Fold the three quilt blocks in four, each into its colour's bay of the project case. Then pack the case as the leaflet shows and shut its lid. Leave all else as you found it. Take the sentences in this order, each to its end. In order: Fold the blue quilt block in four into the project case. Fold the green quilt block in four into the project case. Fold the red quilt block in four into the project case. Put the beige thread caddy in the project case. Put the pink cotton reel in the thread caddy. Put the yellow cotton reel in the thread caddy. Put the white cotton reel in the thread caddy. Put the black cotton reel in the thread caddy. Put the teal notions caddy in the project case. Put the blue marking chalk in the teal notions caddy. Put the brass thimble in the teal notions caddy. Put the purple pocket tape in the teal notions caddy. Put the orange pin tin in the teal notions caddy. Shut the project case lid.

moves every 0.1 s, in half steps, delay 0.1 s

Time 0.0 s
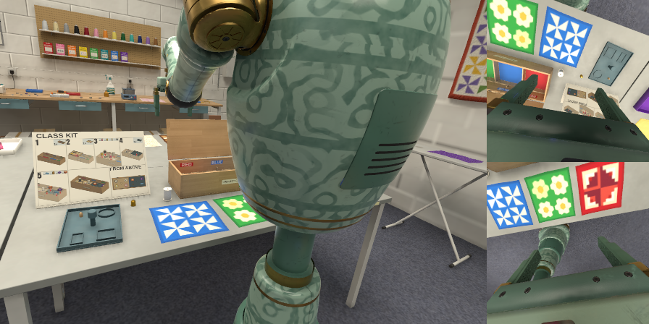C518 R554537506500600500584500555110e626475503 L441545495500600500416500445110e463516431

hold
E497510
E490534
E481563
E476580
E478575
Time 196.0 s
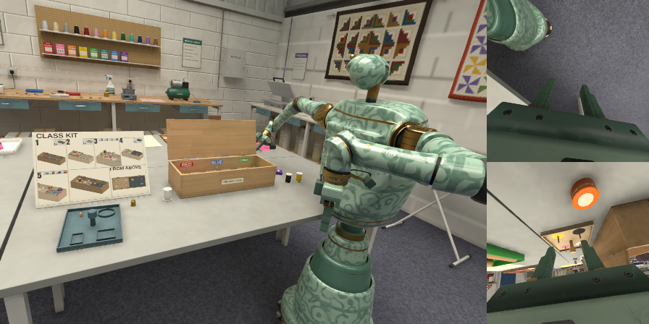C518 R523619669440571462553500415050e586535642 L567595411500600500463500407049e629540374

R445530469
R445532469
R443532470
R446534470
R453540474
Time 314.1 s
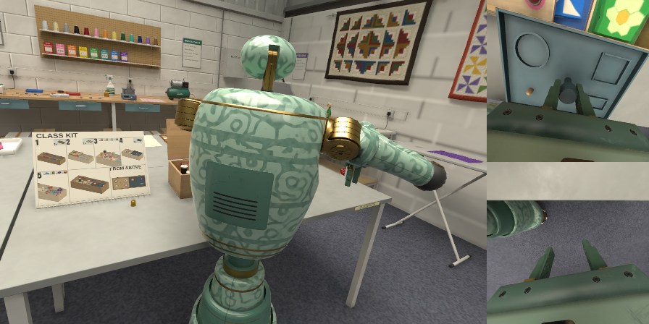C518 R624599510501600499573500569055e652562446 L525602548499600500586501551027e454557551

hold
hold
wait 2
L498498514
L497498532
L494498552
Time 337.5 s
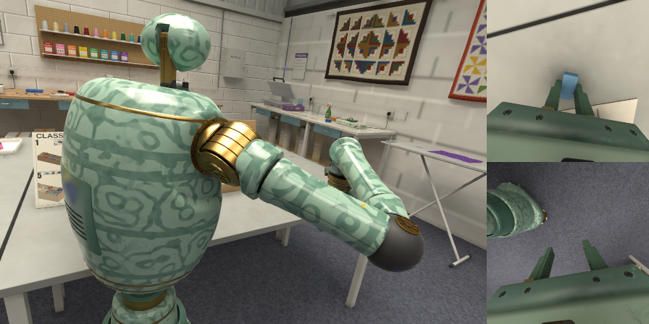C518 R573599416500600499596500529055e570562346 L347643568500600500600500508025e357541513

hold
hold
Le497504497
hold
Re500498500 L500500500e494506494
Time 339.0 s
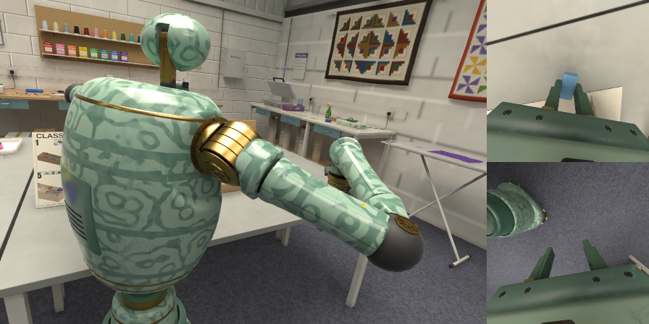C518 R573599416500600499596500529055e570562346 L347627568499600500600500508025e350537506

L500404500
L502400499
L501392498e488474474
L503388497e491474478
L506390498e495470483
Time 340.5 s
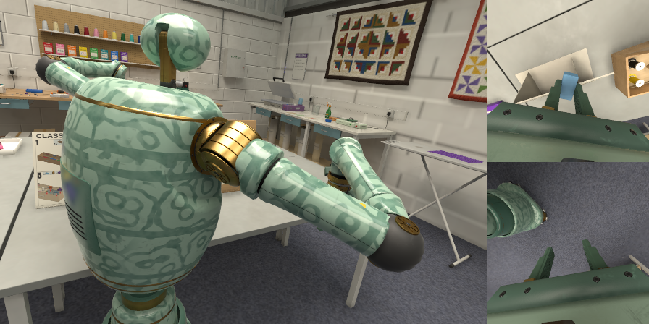C518 R573599416500600499596500529055e570562346 L366568553499600501600501494025e342516485

L581498458498524499500
L584504468499526498500
L588508473499528498500
L592512478499530498500
L595516481499528498500
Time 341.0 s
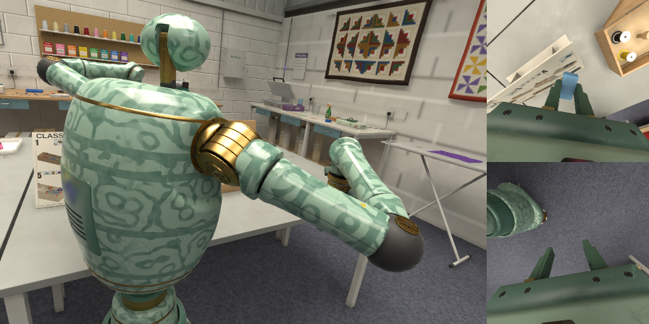C518 R573599416501600499596500529055e570562346 L389568543499600501596501471025e343516486

L598520487499528498500e522534566
L599520488499528498500e532544576
L600520490499528498500
L598522491499528498500
L595522490499528498500
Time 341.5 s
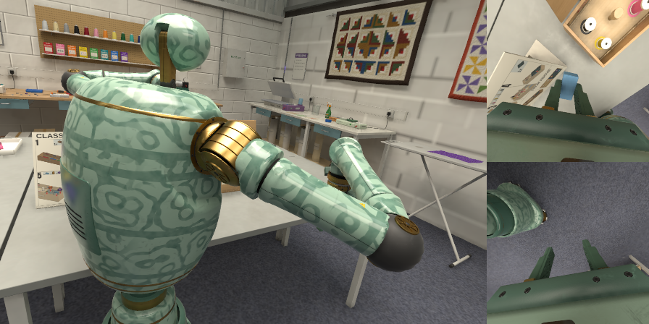C518 R573599416500600499596500529055e570562346 L415574539500600500585500447025e350525503

L593520488500528500500
L592520486500528500500
L592520486500526500500e588574561
L592522486500526500500e584540549
L590522487499526498500e580520542
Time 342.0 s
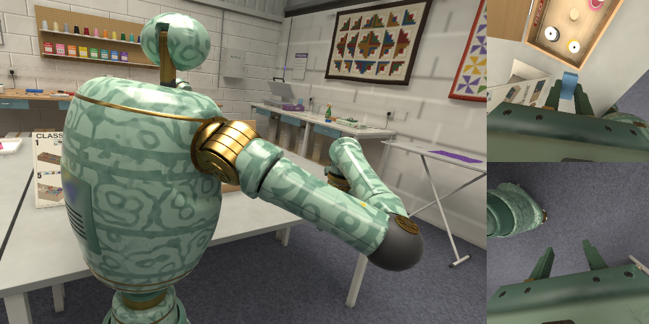C518 R573599416501600499596500529055e569562346 L439579536500600500569500427025e370547523

L589524489499526498500e578512535
L589524491499526498500e578510530
L589526489501526498500e579506526
L589530489501526498500e580506521
L591528489499526498500e582508515
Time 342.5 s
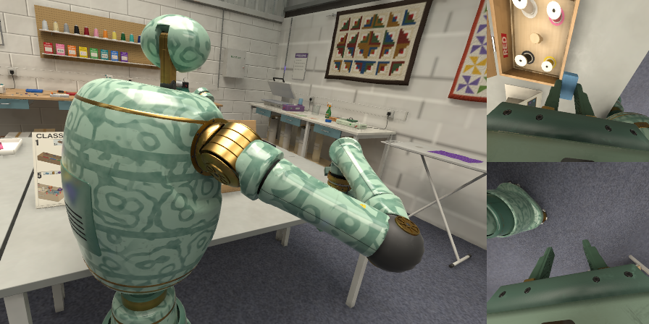C518 R573600416501600499596500529055e570562346 L464586533500600500549500413025e392551532

L588528488499526498500e584514508
L586530486501526498500
L585532484501526498500
L585530484499526498500
L585530482499528498500e579500492
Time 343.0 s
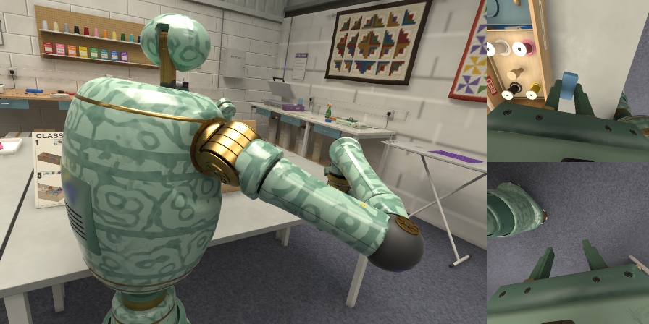C518 R573599416500600499596500529055e570562346 L487594530500600500526500404025e414553534

L585530478499528498500
L584530474499528498500
L584532472499528498500
L579534472499528498500
L564528476501522498500
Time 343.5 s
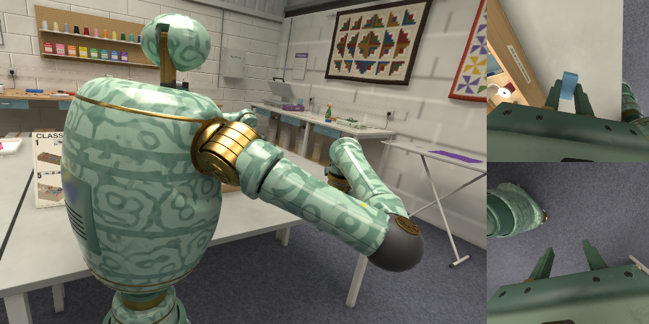C518 R573599416501600499596500529055e570562346 L510602523499600500500500400025e437554530

L545520482501516498500
L522510491499508498500
hold
hold
L498500501
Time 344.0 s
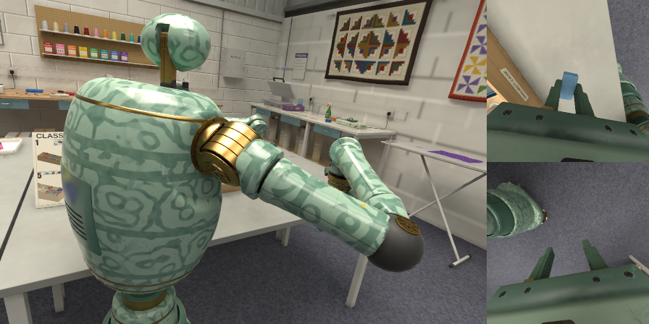C518 R573599416500600499596500529055e570562346 L518606520500600500490500401025e446555526

hold
B501499501
B502498502
B504497504
B506496506
L500500500 B508494508
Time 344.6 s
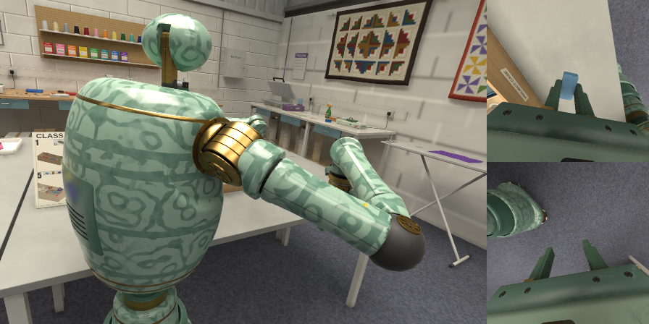C518 R574599417500600499595500530055e571562347 L519606521500600500491500400025e447555526

B510493510
B512492512
B514491513
B516489515
B517488516
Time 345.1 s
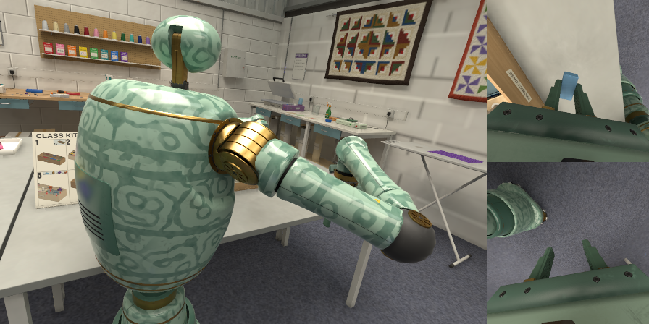C518 R580599423501600499594500533055e580562354 L521606525500600500495500400025e449555528

B518487518
B520487519
B522486521
B523484522
B524483523
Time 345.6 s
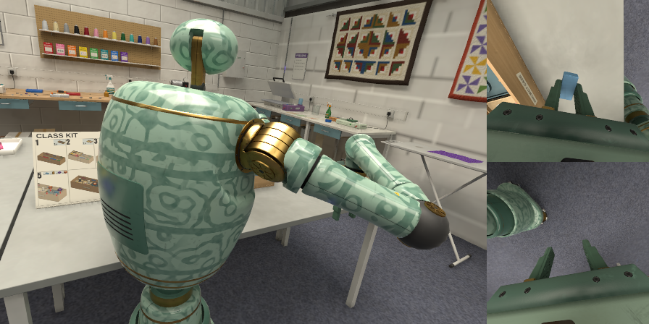C518 R590599435501600499592500540055e595562366 L524606533500600500501500400025e452555531

B525483524
B526483525
B527482526
B528481527
B528481527
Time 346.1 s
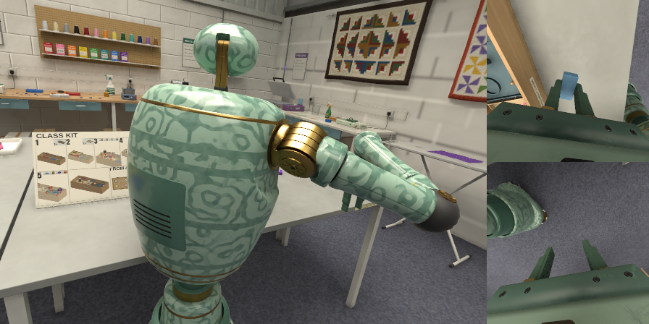C518 R603599453501600499588500548055e614562384 L528606543500600500511500401025e457555535

B528481527
B529481528
B530480529
B530480528
B529480528
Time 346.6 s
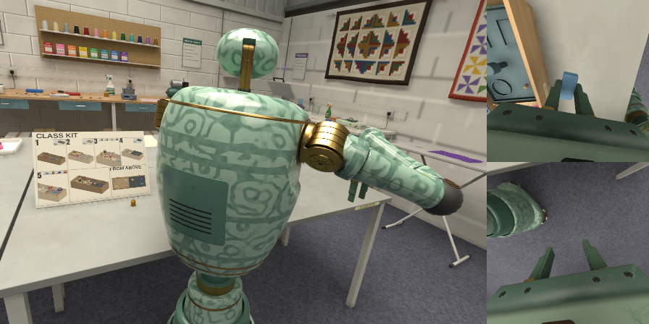C518 R615599473501600499582500557055e633562406 L531606556500600500521500402025e461555540

B529480528
B529481528
B529481528
B528481527
B528481526
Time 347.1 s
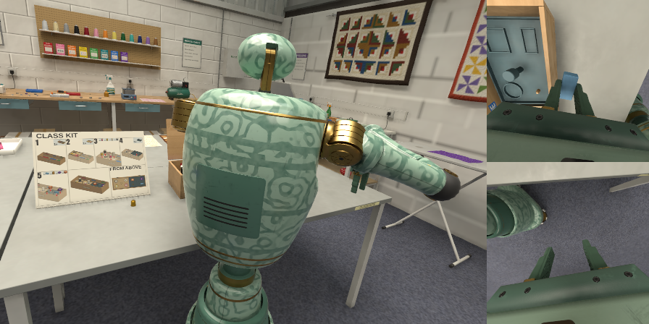C518 R625599495501600499576500565055e650562430 L534606569500600500531500405025e465555546

B527482526
B526483525
B525483524
B524484523
B522485522
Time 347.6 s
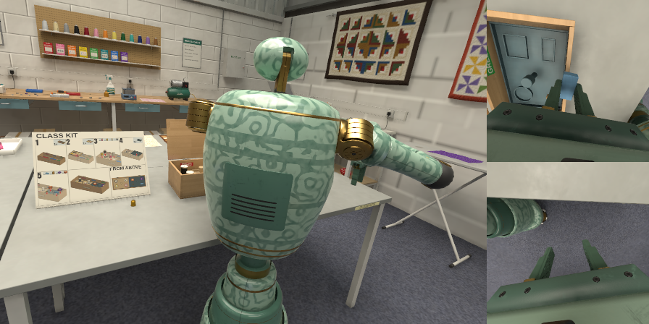C518 R632599517501600499569500572055e663562454 L534606581500600500540500408025e468555551

B521485520
B520486519
B518487518
B517489516
B515490515
